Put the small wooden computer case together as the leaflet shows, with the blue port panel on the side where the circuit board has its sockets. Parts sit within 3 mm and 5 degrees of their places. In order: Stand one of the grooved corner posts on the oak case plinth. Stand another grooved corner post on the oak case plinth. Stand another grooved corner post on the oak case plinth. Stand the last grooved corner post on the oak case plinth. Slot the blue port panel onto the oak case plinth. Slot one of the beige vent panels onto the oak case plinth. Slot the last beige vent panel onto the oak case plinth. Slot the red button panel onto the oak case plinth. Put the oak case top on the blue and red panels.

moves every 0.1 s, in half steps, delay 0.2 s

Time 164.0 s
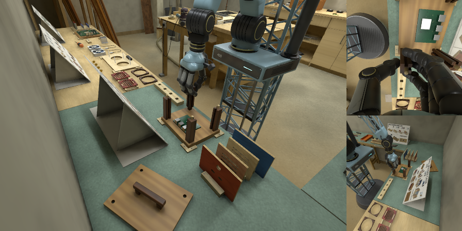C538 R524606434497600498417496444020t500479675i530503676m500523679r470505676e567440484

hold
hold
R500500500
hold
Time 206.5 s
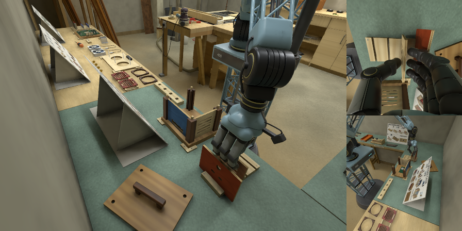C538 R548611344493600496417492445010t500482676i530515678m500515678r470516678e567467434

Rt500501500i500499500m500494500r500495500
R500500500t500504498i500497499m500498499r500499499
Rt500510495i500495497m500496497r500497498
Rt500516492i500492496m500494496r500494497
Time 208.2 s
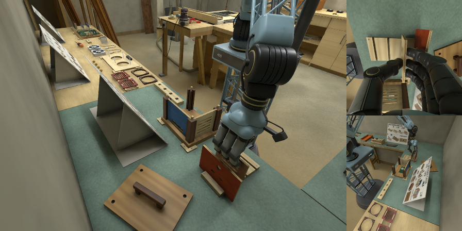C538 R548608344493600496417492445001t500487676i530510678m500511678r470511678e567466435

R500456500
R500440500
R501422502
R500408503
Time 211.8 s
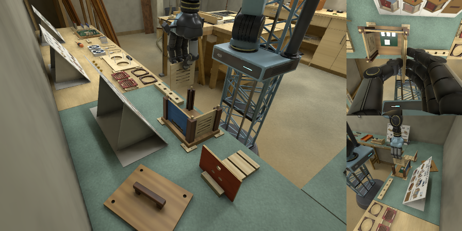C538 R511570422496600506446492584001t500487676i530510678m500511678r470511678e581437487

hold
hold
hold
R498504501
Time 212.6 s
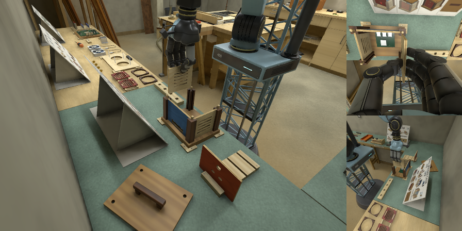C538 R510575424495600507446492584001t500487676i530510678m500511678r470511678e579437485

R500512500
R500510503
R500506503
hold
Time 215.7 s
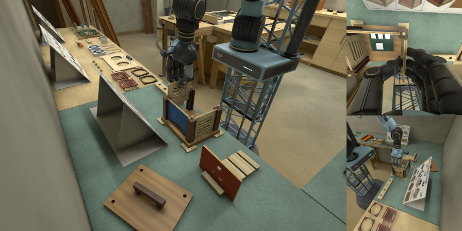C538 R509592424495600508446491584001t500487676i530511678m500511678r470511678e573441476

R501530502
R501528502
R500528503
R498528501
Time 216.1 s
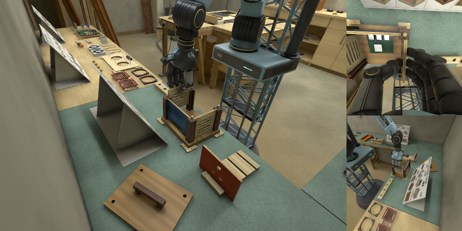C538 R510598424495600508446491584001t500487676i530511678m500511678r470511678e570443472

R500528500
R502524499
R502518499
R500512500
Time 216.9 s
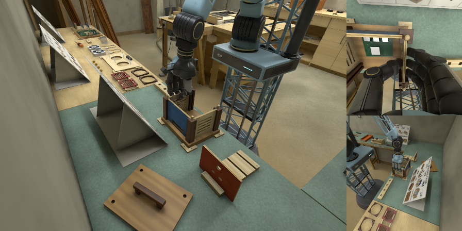C538 R510607424495600508446491584001t500487676i530511678m500511678r470511678e566446467

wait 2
Rt500507497i500496498m500496498r500496498
Rt500499500i500499500m500499500r500499500
Ri500501500m500501500r500501500
R500502500
Rt500500499i500501500m500501500r500501500
Rt500499500i500501500m500501500r500501500
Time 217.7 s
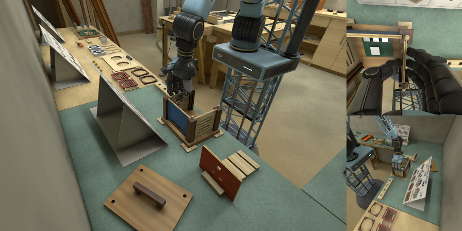C538 R510607424495600507446491584004t500485676i530512678m500512678r470512678e566447466

Rt500495500i500506500m500506500r500505500
Rt500493500i500507500m500506500r500506500
Rt500495500
hold
hold
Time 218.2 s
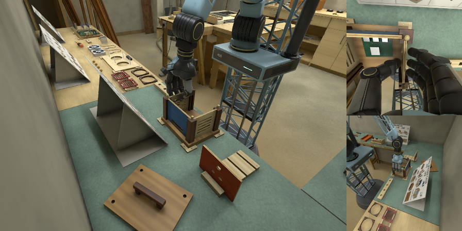C538 R510607424495600507446491584014t500480676i530518678m500517678r470517678e566447466

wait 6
R500498500
R500492500e498498510
R500482500
R498470501
R500460500
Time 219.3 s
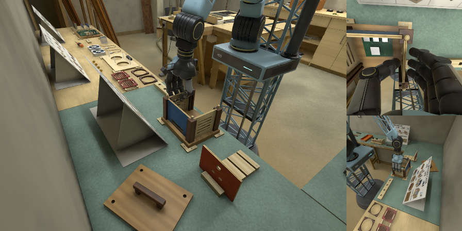C538 R510607424495600508446491584016t500479676i530519678m500519678r470519678e566446467

R500454500
R501454502
R500460500
R498470501
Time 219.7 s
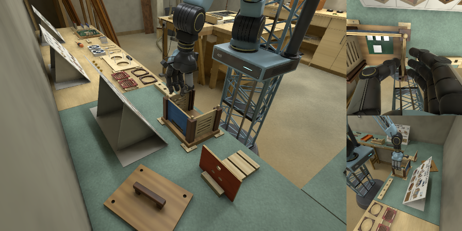C538 R510599424494600507446491584016t500479676i530519678m500519678r470519678e569444472

R498480501
hold
hold
hold
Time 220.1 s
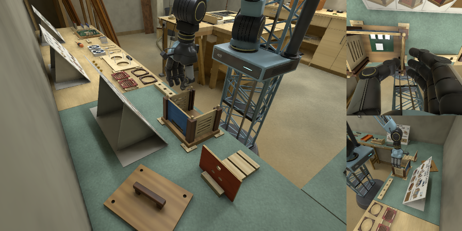C538 R509592424494600507446491584016t500479676i530519678m500519678r470519678e572441476

hold
hold
R504500483500496500500
R510502465500488500500
R518502447500478500500
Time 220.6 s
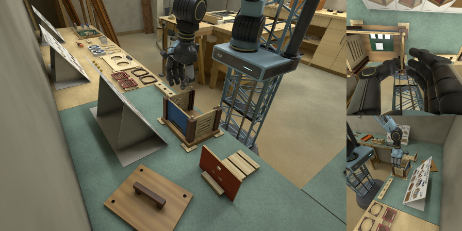C538 R510592425495600507446491584016t500479676i530519678m500519678r470519678e572441476

R523500438500470500500
R523500435500466500500
R522502436500464500500
R521504439499464498500
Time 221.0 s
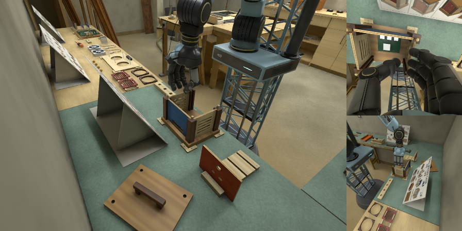C538 R513593415494600507435491575017t500479676i530519678m500519678r470519678e572443472

R521500442499464498500
R519498446500464500500
R518498447500464500500
R516500449500464500500
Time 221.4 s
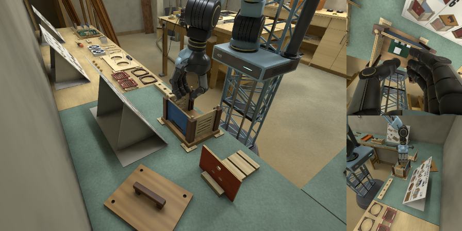C538 R517593402493600505418491556017t500479676i530519678m500519678r470519678e571445468

R516498449499464498500
R516498452499464498500
R516498452499464498500
R515498453498464501500
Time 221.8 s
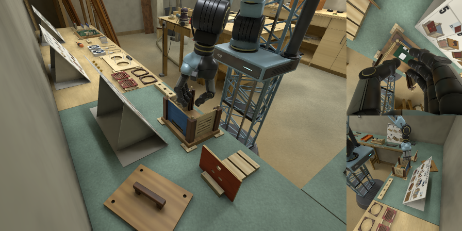C538 R521593391492600504406491533017t500479676i530519678m500519678r470519678e570447464

R516498452498464501500
R516500452500464500500
R515502450499464498500
R514500448499464498500
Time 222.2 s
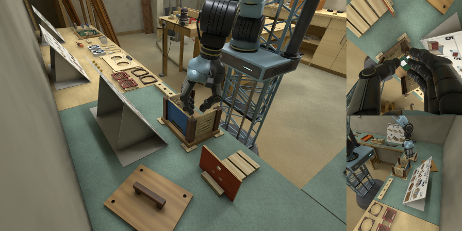C538 R524592381491600501401491508017t500479676i530519678m500519678r470519678e569449460

R516498449500464500500
R517500446500464500500
R518500442500464500500
R518500439499464498500
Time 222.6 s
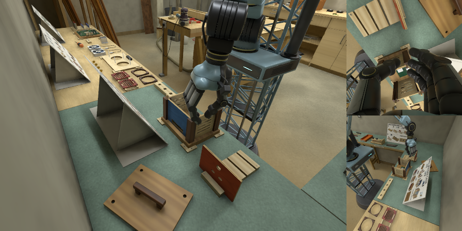C538 R527592371491600499402491482017t500479676i530519678m500519678r470519678e566452456

R522500433499464498500
R522500425497466500500e480528465
R524502418498470501500e483534459
R527504413500482500500
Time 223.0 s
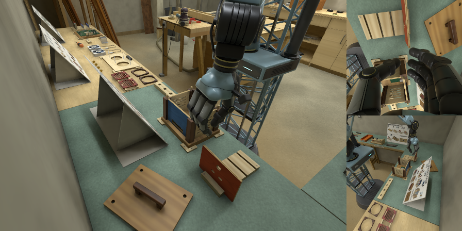C538 R531592358492600497410492457017t500479676i530519678m500519678r470519678e563456450

R530510413
R523532438
R511554470
R502558493
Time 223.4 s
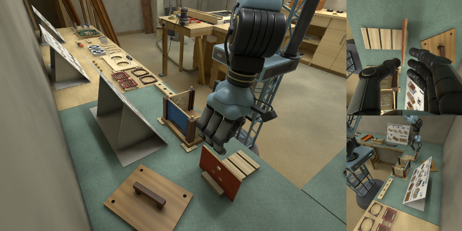C538 R536593340493600496417492445017t500479676i530519678m500519678r470519678e561464440

R500548500
R501536502
R500530503
R498524501
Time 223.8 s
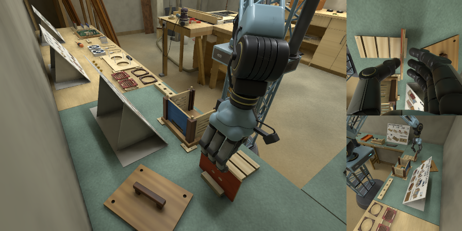C538 R538604336493600496417492445017t500479676i530519678m500519678r470519678e560470433

R500520503
R500514503
R500508500
R500504500
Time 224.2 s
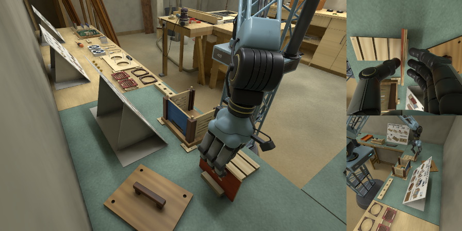C538 R538609336493600496417492445017t500479676i530519678m500519678r470519678e560472431

hold
hold
hold
hold
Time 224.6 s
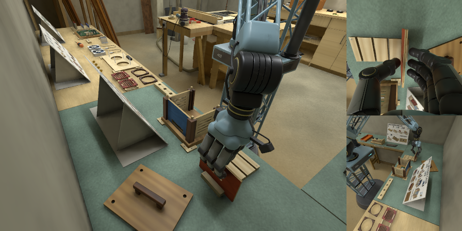C538 R538611337493600496417492445017t500479676i530519678m500519678r470519678e560473431

Rt500501500i500497500m500498500r500499500
Rt500505500i500494500m500495500r500496500
Rm500495500
Rt500505500i500494500m500495500r500496500
Rt500505500i500494500m500495500r500495500
Rt500505500i500494500m500495500
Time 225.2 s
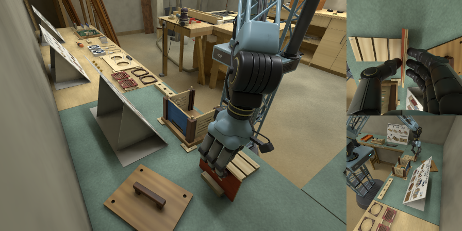C538 R538611337493600496417492445008t500483676i530514678m500514678r470516678e560472431

Rt500499500i500498499m500494500r500495500
Rt500499500m500500499r500495500
Rm500500499r500495500
Rt500508497i500496499m500496498r500499499
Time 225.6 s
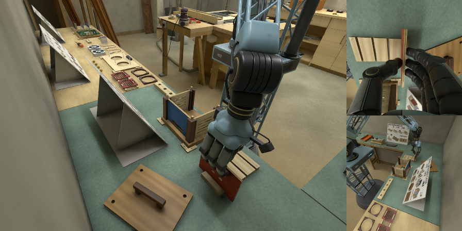C538 R538610337493600496417492445003t500484676i530510679m500510679r470511678e560472431

Rt500514495i500493498m500492498r500497498
Rt500518493i500490497m500491497r500495497
Rr500494497
Rm500491496r500493497
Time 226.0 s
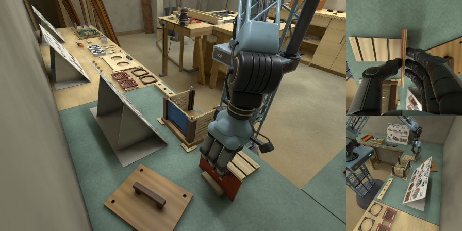C538 R538611337493600496417492445001t500485676i530509678m500510678r470510678e560472431

Rt500515493i500491496
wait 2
R500494500
R500490500
R500484500
R498480501
R500474500
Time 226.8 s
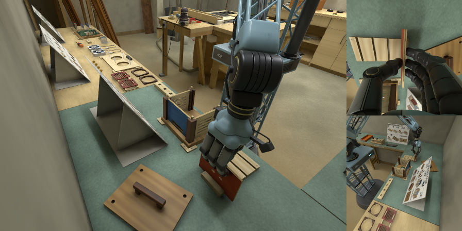C538 R538610336493600496417492445000t500486676i530509678m500509678r470510678e560472431

R501468502
R501462502
R500456500
R500440500
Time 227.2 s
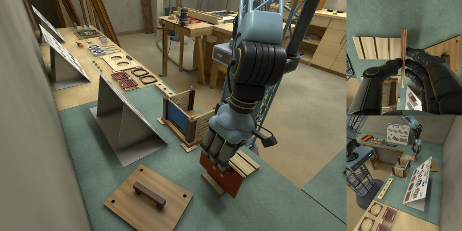C538 R538605336493600496417492445000t500486676i530509678m500509678r470510678e561470433

R503422500
R501410502
R498406501
R498406510
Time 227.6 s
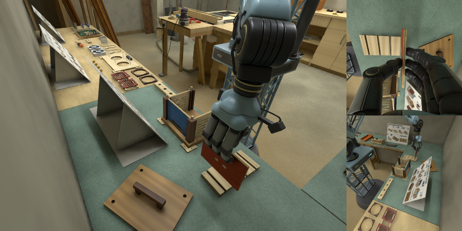C538 R538593337493600496417491445000t500486676i530509678m500509678r470510678e562465438

R500412524
R498434552
R493460577
R492482594e508454573
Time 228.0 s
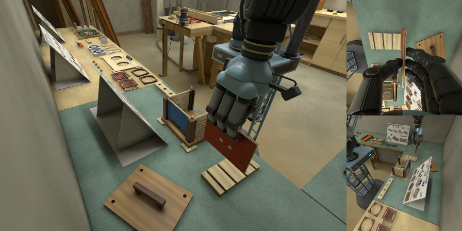C538 R538574339493600495417491445000t500486676i530509678m500509678r470510678e565458446

R495492597
R496498596
R497500598502500499500
R497498598
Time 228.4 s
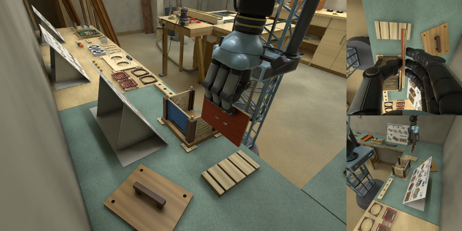C538 R537569356493600495417491445000t500486676i530509678m500509678r470510678e568449460

R495498597
R496498596
R497500598
R497498598502500499500
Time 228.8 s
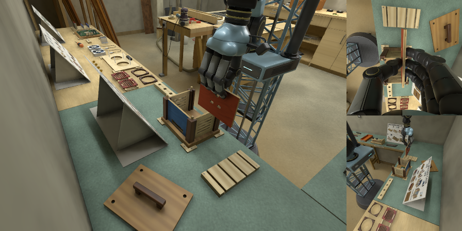C538 R537569376493600495417491445000t500486676i530509678m500509678r470510678e573442474

R496498596
R495496595
R496498593502502499500
R495506586
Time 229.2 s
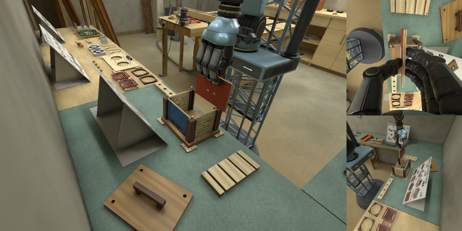C538 R536569396493600495417492445000t500486676i530509678m500509678r470510678e581437488

R496516572
R497526542
R500530518
R500522503
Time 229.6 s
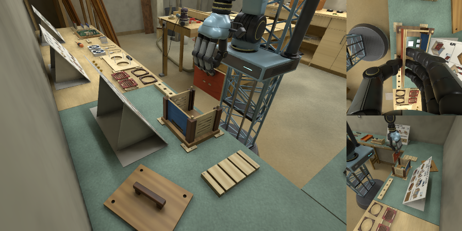C538 R535570413494600495416492446000t500486676i530509678m500509678r470510678e588434498

hold
hold
hold
hold
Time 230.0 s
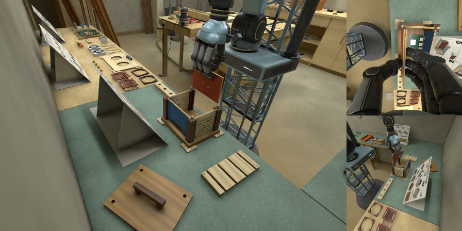C538 R535574416494600496416493446000t500486676i530509678m500509678r470510678e586434497

hold
R499502498
R497506497
R497512497
R499514498
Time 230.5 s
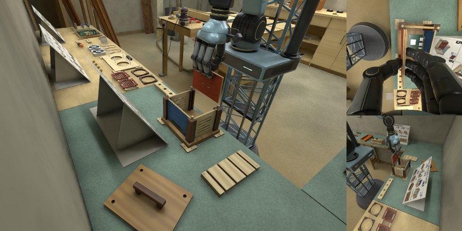C538 R535574416494600496416492446000t500486676i530509678m500509678r470510678e586434497

R500514500
R500512500
R500510500
R500506500
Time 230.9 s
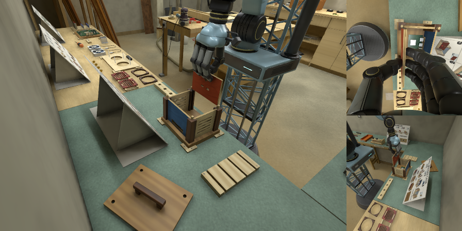C538 R535577415494600496416493446000t500486676i530509678m500509678r470510678e585435495

hold
hold
hold
R500500503
Rt500514494i500490496m500490496r500494497
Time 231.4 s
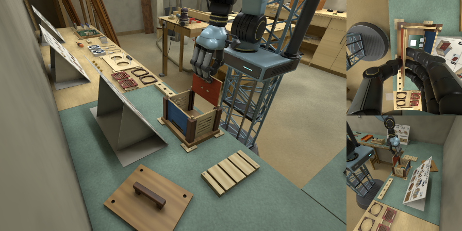C538 R535579415494600496416493446000t500486676i530509678m500509678r470510678e584435494

R501502502498502501500
hold
R500504500500500500500
R500504500
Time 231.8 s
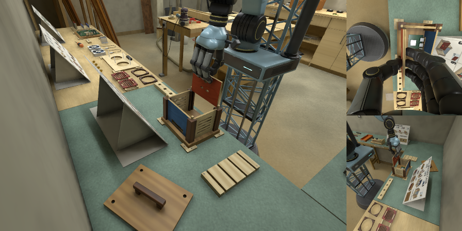C538 R535579415493600495416492446000t500486676i530508678m500509678r470511678e584435494

R500506500
R500504500
hold
hold
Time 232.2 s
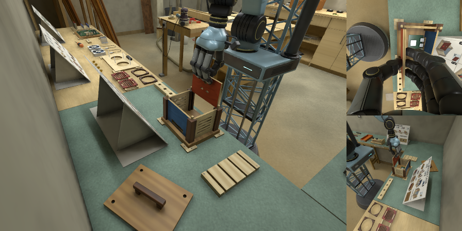C538 R535580415493600496416492446000t500486676i530508678m500509678r470511678e583435494

hold
R501502502500502500500
R501502502498502501500
R500506503
R500508503
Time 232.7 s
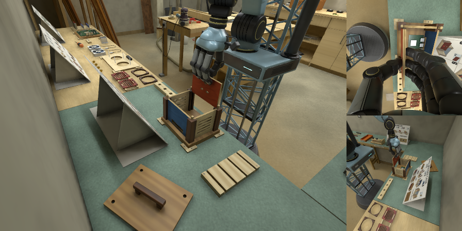C538 R535580415493600496416492447000t500486676i530508678m500509678r470511678e583435494

R500510500
R499510498
R500512500
R500512500
